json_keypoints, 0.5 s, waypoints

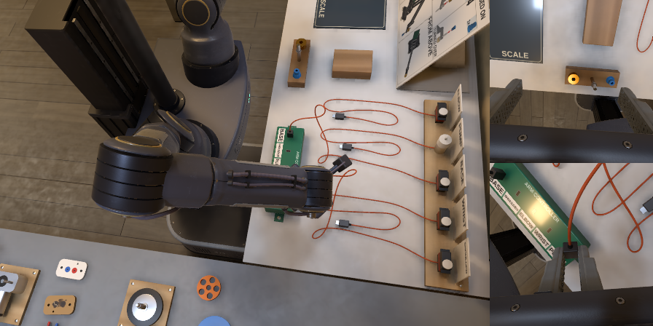R 357 -225 138, -15 32 -94, 75 -58 -32, 15. L 378 305 282, 0 0 -100, 0 -100 0, 110. Base. Camera 421 -554 1009, -21 40 -89, 97 17 -15
{"right": {"points": [375.0, -263.6, 250.1, 343.8, -215.3, 143.4, 369.8, -235.4, 132.3]}, "left": {"points": [378.6, 304.6, 401.5, 378.3, 239.6, 281.5, 378.2, 369.6, 281.5]}, "base": [0.0, 0.0, 0.000]}

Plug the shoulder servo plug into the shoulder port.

{"right": {"points": [313.0, -198.8, 210.5, 301.8, -124.7, 116.2, 321.0, -128.8, 112.8]}, "left": {"points": [378.5, 304.9, 401.4, 378.4, 239.9, 281.4, 378.4, 369.9, 281.5]}, "base": [0.1, 0.0, 0.000]}
